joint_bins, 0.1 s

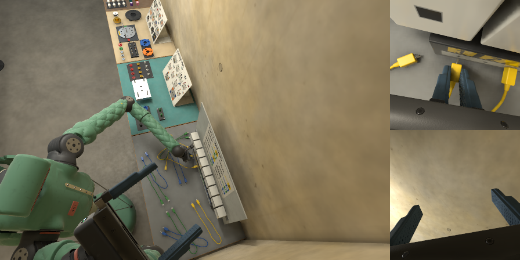R joints 113 1 0 83 42 -102 31, 634 -122 2121, 77 64 0, 59 -72 -36, 110. L joints 38 58 -58 108 33 -71 67, 760 396 895, 47 15 -87, 29 -96 -1, 15. Torso joints 840. Base. Camera 636 -172 2463, 9 45 -89, 100 -1 10

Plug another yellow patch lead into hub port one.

128 128 128 128 128 128 128 255 129 127 128 126 128 128 127 0 128 128 128 128
